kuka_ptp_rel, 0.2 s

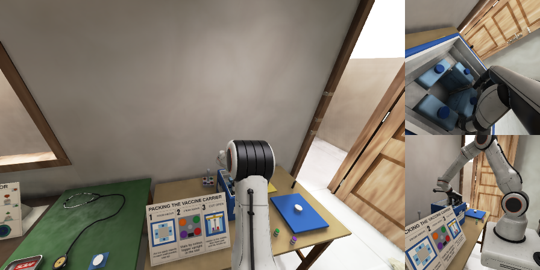R joints 18 28 105 -66 72 80, 506 -293 177, -26 3 -97, -10 -99 -1, 65, tips 21 7 177, 20 124 178, 9 63 92, -14 59 82, -31 58 74. Torso joints 525. Base. Camera 29 128 900, 84 -26 -47, -30 -96 0

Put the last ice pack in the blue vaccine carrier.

PTP_REL {A1 -0.01, A2 -0.07, A3 0.06, A4 0.01, A5 0.01, A6 -0.01}
GRIP(65.8)
SET_thumb({thumb_x 1.0, thumb_y 1.2, thumb_z 0.0})
SET_index({index_x 1.0, index_y -0.1, index_z 0.0})
SET_middle({middle_x 0.0, middle_y -0.8, middle_z 5.2})
SET_ring({ring_x 0.1, ring_y -1.8, ring_z 8.7})
SET_little({little_x 0.3, little_y -1.2, little_z 3.7})
